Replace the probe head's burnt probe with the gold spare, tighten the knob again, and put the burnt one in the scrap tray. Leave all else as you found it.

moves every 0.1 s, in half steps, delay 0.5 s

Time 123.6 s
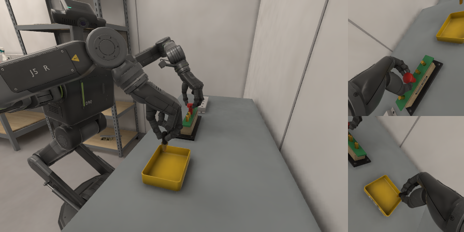C524 R495552336499600500600501509004t515537624i523557625m506555626r490543556l478542551e401526306 L519560416500600500431500573027t515475624i525432625m505433625r490458556l478458551e485504510

L496500501500616500500t503468488i497517495m500514495
L494498500500604500500t502479494i498511497m500509497
L494498500499562501500t500495499i499503499m500502499
Lt500501500i500499500m500499500
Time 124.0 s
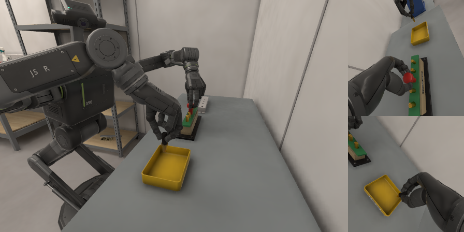C524 R495552336499600500600501509004t515537624i523557625m506555626r490543556l478542551e401526306 L519560416500600500487500599027t515475624i524432625m506433625r490457556l478458551e491520513

Lt500501500i500498500m500498500
Lt500501500i500498500m500498500
L499500501t500501500i500497500m500498500
Lt500505499i500494500m500494500r500501502l500501501
